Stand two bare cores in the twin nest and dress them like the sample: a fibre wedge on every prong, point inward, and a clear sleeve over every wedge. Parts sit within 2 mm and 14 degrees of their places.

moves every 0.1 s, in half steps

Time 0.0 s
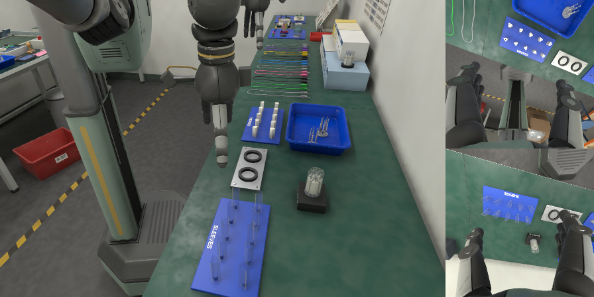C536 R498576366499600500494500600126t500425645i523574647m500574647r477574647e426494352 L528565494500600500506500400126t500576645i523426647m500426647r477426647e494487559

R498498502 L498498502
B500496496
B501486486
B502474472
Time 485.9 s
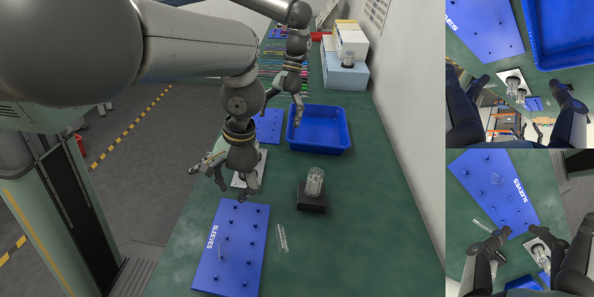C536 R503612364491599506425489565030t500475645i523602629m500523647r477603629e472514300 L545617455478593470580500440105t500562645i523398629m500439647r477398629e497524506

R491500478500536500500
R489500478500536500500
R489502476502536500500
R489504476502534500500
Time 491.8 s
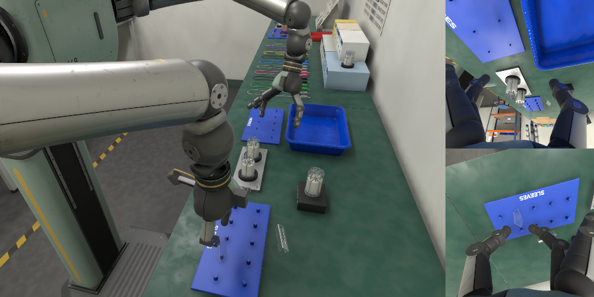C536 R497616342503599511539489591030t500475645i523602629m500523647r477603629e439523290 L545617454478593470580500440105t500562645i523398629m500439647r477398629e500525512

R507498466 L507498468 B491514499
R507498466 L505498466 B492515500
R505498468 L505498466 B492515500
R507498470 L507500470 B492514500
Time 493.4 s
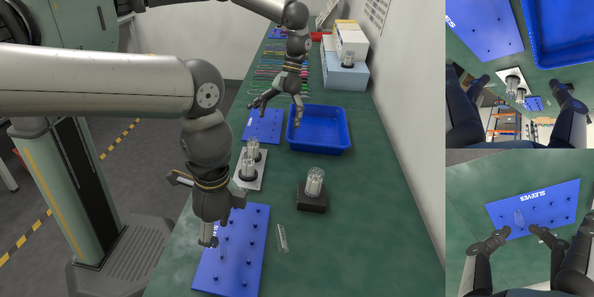C536 R496617341503599511539489591030t500475645i523602629m500523647r477603629e426523311 L544617453478593470580500440105t500562645i523398629m500439647r477398629e500527514

R500498486 L500498488 B496506500
R500498488 L500498488 B497506500
R502498492 L500498492 B498505500
R502498494 L500498494 B498504500
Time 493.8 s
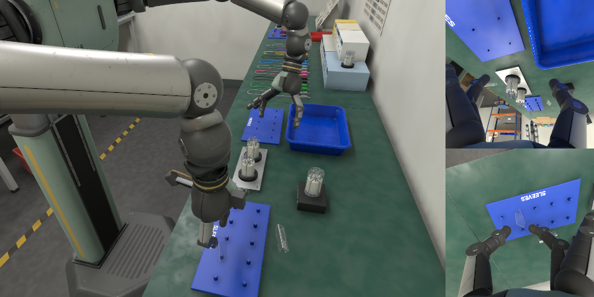C536 R496616341503599511539489591030t500475645i523602629m500523647r477603629e425523313 L544617453478593470580500440105t500562645i523398629m500439647r477398629e499527514

L500500496
R498498498
hold
hold
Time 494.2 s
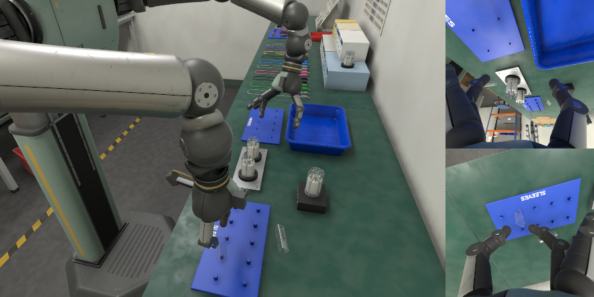C536 R496616341503599511539489591030t500475645i523602629m500523647r477603629e425523314 L544617453478593470580500440105t500562645i523398629m500439647r477398629e499527513

hold
hold
R498510504
R500522506
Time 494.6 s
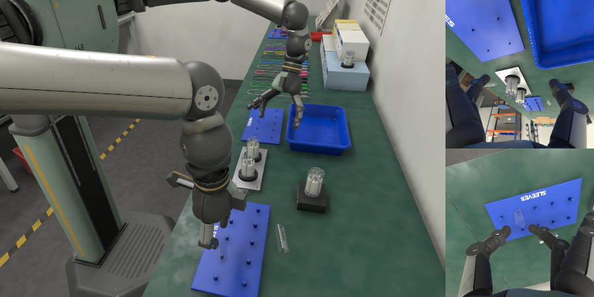C536 R496618341503599511539489591030t500475645i523602629m500523647r477603629e425523314 L544617453478593470580500440105t500562645i523398629m500439647r477398629e499527514

R500526508
R502524508
R500520506498498500500
R500514504
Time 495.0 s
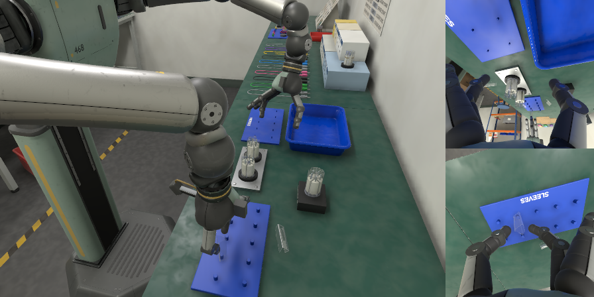C536 R497624342503599510539490592030t500475645i523602629m500523647r477603629e427526315 L544617453478593470580500440105t500562645i523398629m500439647r477398629e499527513

R500510504
R498512502
hold
hold
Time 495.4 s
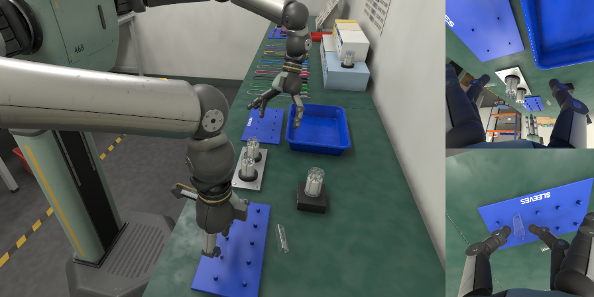C536 R497626342503599510539490592030t500475645i523602629m500523647r477603629e428527315 L544617453478593470580500440105t500562645i523398629m500439647r477398629e499527514

hold
hold
R498498502
hold
hold
hold
hold
R498498504
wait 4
R496498502
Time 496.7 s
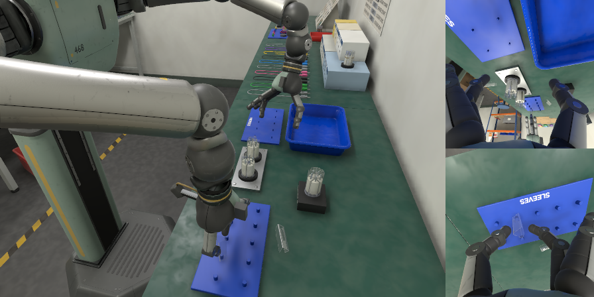C536 R497626342503599510539490592030t500475645i523602629m500523647r477603629e428527315 L544617453478593470580500440105t500562645i523398629m500439647r477398629e499527514

hold
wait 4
Rt500504500m500495500
Rt500506500m500494500
Rm500494500
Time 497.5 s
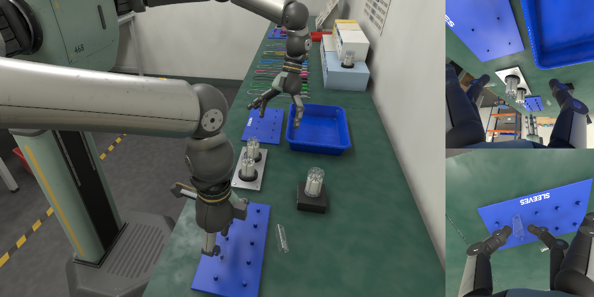C536 R497626343503599510539490592027t500477645i523602629m500521647r477603629e428527315 L544617453478593470580500440105t500562645i523398629m500439647r477398629e499527514

Rt500506500m500494500
Rt500506500m500494500
Rt500506500m500494500
Rt500502499m500497498
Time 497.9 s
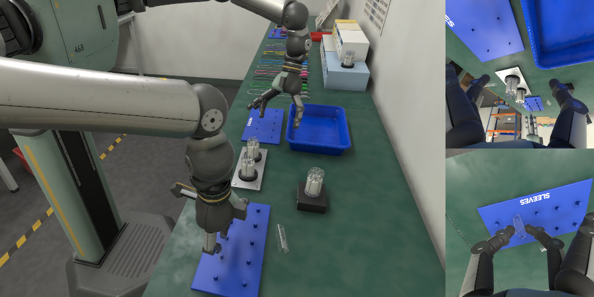C536 R497626343503599510539490592015t500483646i523602629m500515648r477603629e428527315 L544617453478593470580500440105t500562645i523398629m500439647r477398629e499527514

Rt500502499i500498501m500495498r500497503
Ri500497502r500495504
Ri500497502
Ri500496504
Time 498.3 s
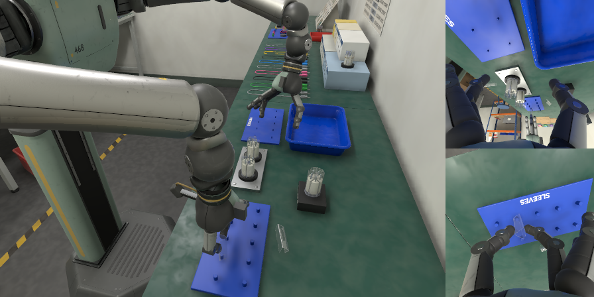C536 R497626343503599510539490592014t500483645i523600631m500515647r477599632e428527315 L544617453478593470580500440105t500562645i523398629m500439647r477398629e499527514

Ri500497503r500497502
hold
Ri500500499
hold
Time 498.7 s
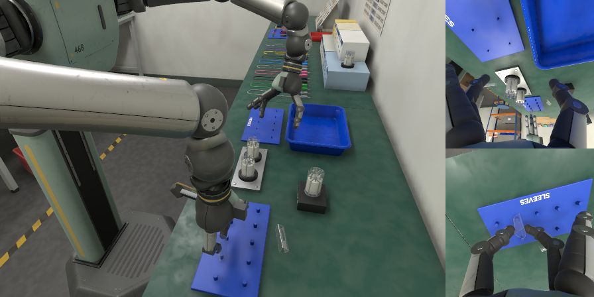C536 R497626343503599510539490592014t500483645i523595636m500515647r477596634e428527315 L544617453478593470580500440105t500562645i523398629m500439647r477398629e499527514

hold
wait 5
R498494500
R498490500
R498488500
